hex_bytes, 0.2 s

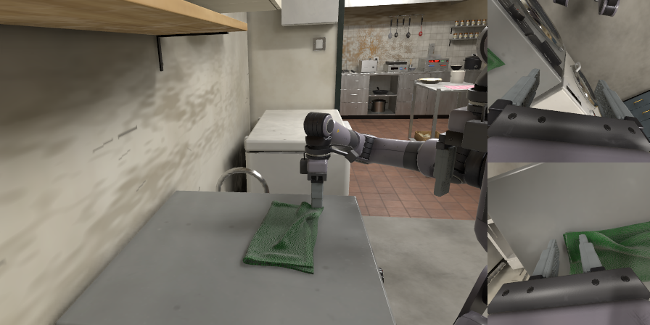R 185 401 888, 1 100 -1, -24 0 -97, 36. L 328 214 463, 0 100 0, 58 0 -82, 94. Camera 434, -1 31 95, 100 4 0

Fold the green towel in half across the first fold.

8308666E98008008009E7800800800800800800000
